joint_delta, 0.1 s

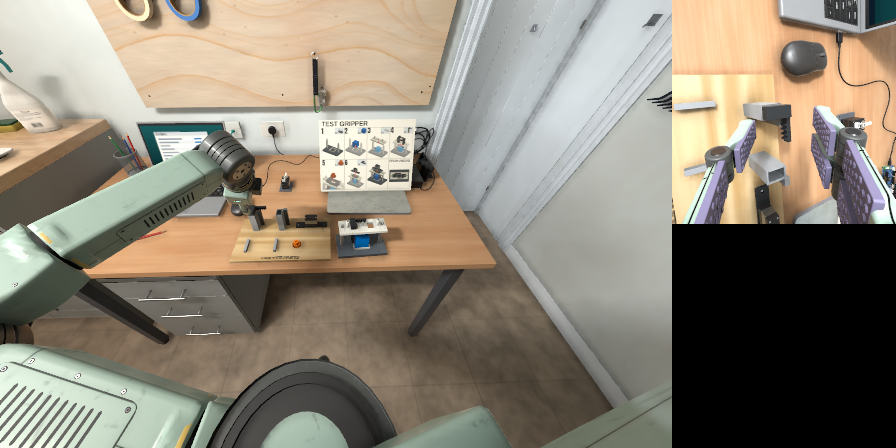R joints -67 103 80 117 104 75 -129, 782 63 151, 57 6 -82, 80 -30 53, 50. Torso joints 562. Base. Camera 233 -25 554, 67 -21 -71, -30 -95 0

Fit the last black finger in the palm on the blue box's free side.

R551505510401407547569500 B500500500
